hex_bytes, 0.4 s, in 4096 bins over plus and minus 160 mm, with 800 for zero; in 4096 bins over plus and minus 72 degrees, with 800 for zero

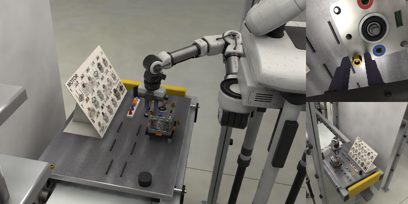R 20 809 1144, 0 100 0, 95 0 -32, 26. Base. Camera 965, 2 56 83, 100 -3 0

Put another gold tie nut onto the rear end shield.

65265962980380062CBC0800800800
